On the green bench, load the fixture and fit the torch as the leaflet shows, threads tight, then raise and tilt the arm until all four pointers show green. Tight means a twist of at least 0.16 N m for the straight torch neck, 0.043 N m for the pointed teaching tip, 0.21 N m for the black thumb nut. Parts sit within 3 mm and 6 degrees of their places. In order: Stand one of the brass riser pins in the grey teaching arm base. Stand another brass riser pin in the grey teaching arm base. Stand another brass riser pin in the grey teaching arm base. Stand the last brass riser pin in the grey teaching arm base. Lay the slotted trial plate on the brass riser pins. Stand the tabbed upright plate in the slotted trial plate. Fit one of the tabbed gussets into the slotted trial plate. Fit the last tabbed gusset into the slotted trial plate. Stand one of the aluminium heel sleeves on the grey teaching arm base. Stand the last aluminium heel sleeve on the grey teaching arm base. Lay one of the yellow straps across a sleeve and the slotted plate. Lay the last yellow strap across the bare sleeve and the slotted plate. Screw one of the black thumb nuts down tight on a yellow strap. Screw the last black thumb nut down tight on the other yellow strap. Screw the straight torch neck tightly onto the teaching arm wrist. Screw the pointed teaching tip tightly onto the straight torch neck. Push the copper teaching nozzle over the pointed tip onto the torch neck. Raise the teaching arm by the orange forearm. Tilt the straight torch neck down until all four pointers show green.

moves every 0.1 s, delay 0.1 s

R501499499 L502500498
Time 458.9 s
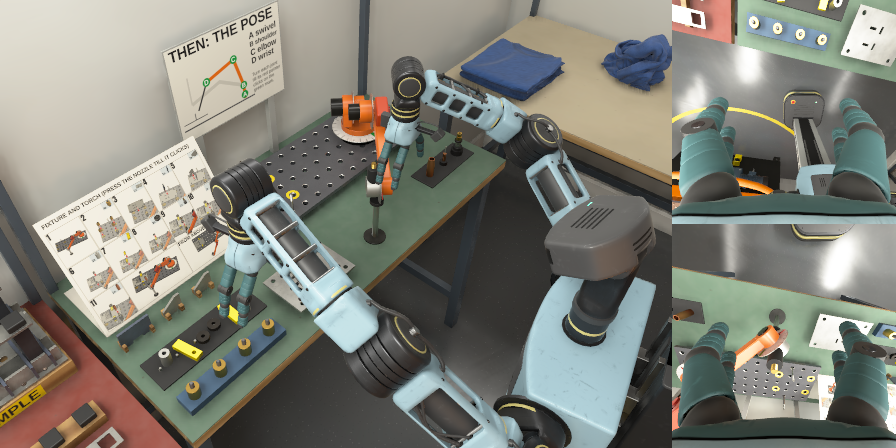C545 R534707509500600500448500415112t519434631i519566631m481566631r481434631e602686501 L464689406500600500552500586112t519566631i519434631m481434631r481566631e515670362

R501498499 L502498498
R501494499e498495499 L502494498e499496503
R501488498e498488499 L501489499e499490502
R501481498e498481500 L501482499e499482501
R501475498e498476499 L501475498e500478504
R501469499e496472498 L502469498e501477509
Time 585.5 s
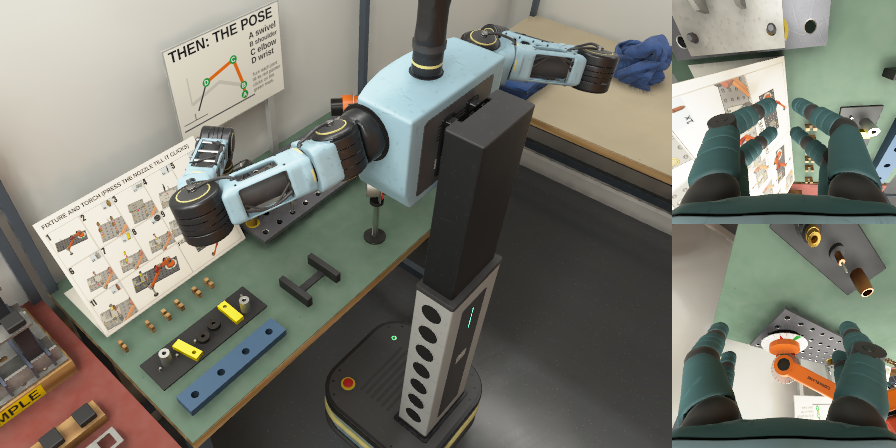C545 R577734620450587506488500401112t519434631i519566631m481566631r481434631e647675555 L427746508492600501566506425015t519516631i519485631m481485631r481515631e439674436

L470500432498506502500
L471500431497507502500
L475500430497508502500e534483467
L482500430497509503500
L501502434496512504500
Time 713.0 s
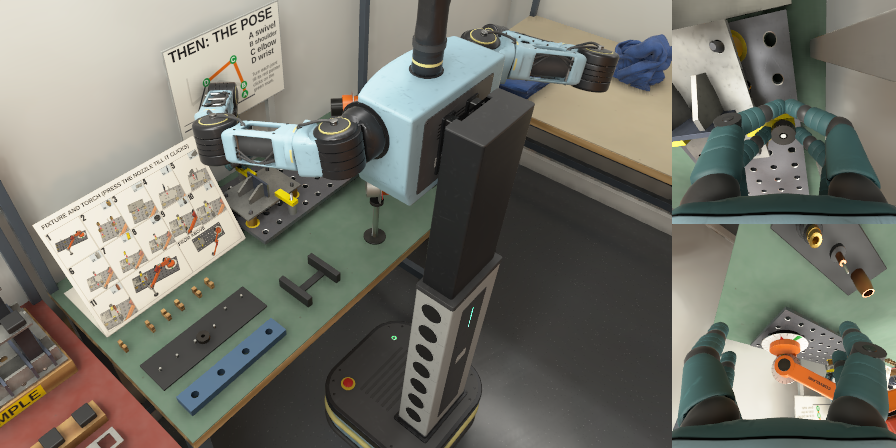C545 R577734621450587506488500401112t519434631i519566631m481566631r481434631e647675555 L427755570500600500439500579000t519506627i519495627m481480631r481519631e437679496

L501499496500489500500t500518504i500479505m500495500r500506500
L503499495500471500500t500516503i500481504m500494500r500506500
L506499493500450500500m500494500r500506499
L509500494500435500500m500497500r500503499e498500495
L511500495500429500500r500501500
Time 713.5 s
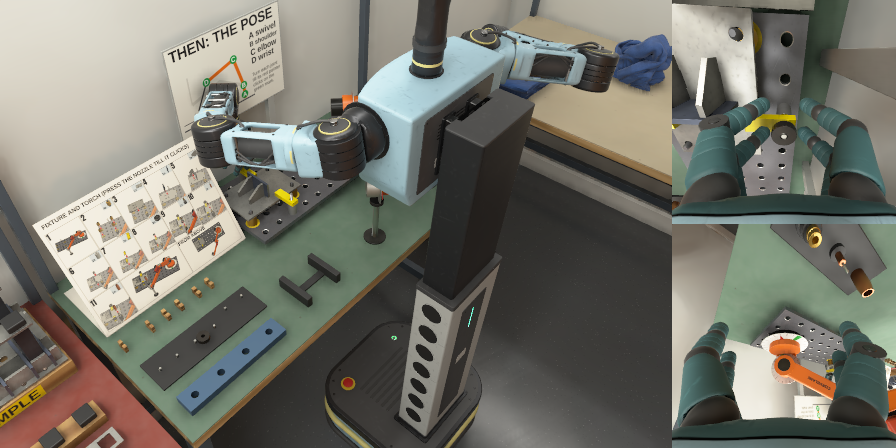C545 R577734621450587506488500401112t519434631i519566631m481566631r481434631e647675555 L428754569500600500419500558032t519525631i519476631m481475631r481525631e436680495

L512500498500428500500m500501500
L512499500500428500500r500499500
L511499503500427499500e502502504
L510500504500427499500
L509500506500427499500
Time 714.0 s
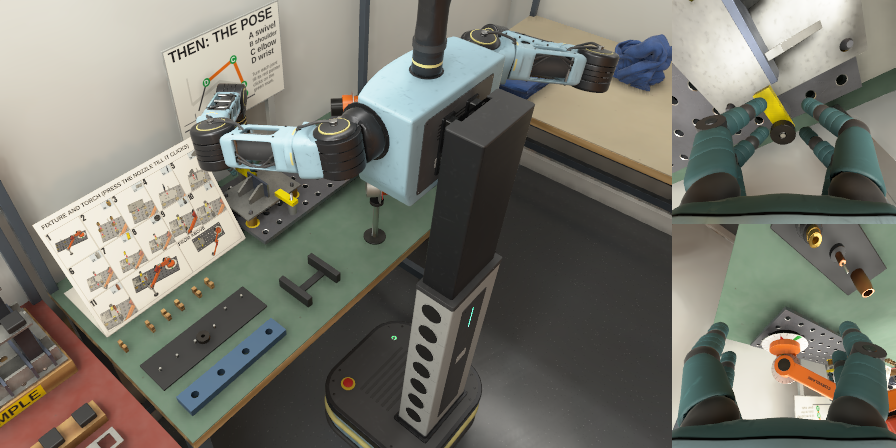C545 R577734621450587506488500401112t519434631i519566631m481566631r481434631e647675555 L432754568499600500409499458035t519526631i519474631m481474631r481526631e436681494

L507500508500428500500
L504499509500428500500
L502499510500428500500e506503511
L500500510500427500500e506502511
L498500510501427500500e505500511
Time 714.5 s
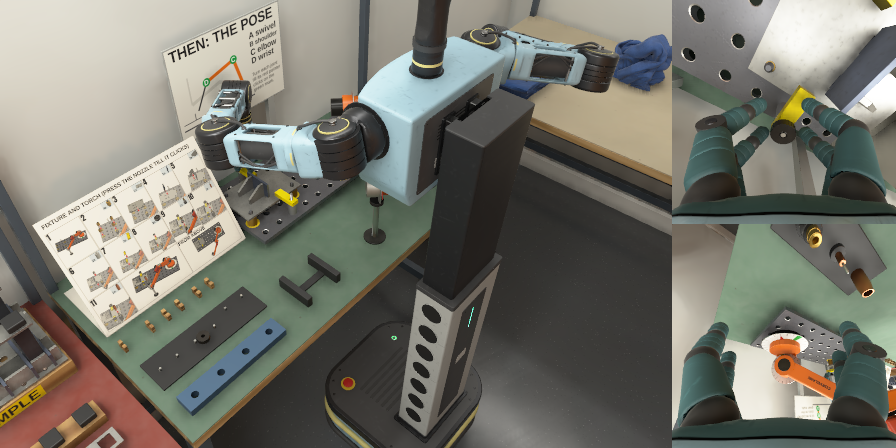C545 R577734621450587506488500401112t519434631i519566631m481566631r481434631e647675555 L435754572500600499493499400035t519526631i519474631m481475631r481526631e438683498

L495499509501427501500e506504510
L493499507500432501500e506503508
L495500504500451500500
hold
hold
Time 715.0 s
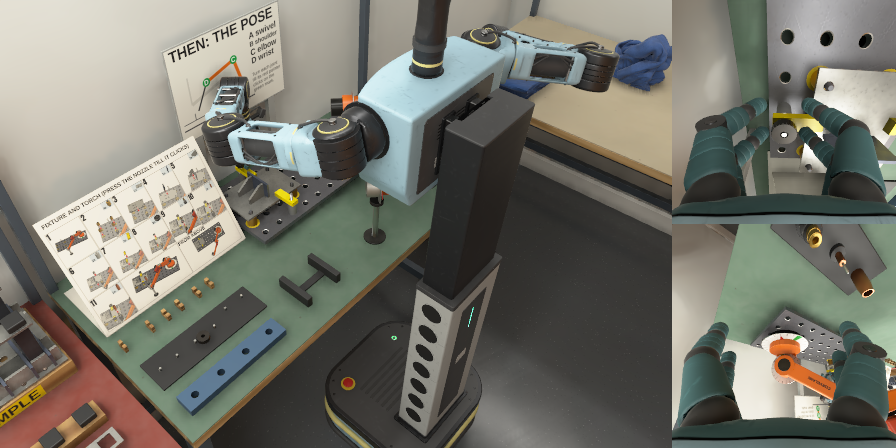C545 R577734621450587506488500401112t519434631i519566631m481566631r481434631e647674555 L433755576500600499580500440035t519526631i519474631m481475631r481526631e441683502

hold
L500499498
hold
Lt500488500i500512500m500512500r500489500
hold
Lt500489500i500511500r500489500
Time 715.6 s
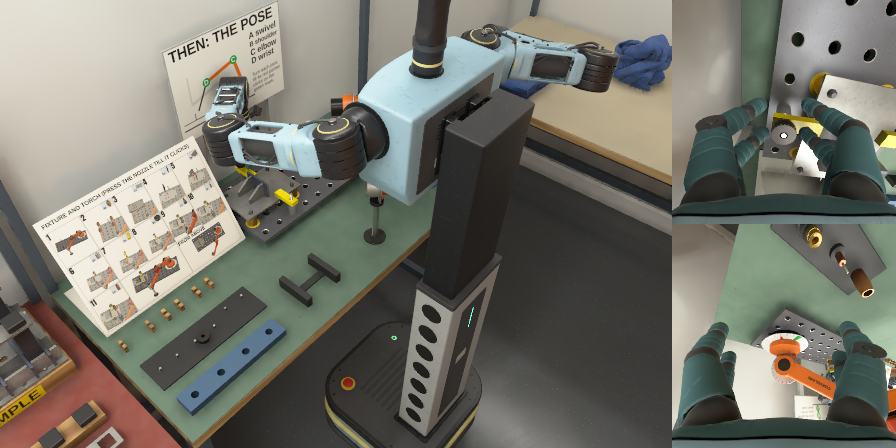C545 R577734621450587506488500401112t519434631i519566631m481566631r481434631e647675555 L433754577500600500584500446032t519524631i519476631m481476631r481524631e441684502

L500499499500501500500t500497498i500507497m500509496r500492497
Lt500492494i500516491m500522489r500479490
Lt500487491i500523486m500531483r500471484
L500500498501502500500t500487492i500521487m500532482r500469483
Lt500489494i500517489m500535479r500465480
